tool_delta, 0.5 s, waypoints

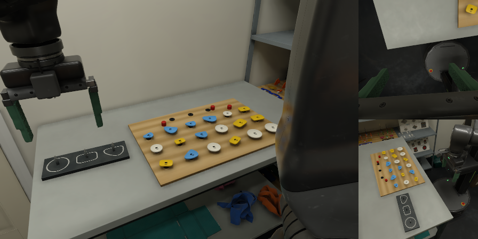R -216 226 353, 0 100 0, 93 0 37, 110. Base. Camera 519, -1 52 85, 100 2 0

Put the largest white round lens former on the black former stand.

R522593526500500486465 B500500500
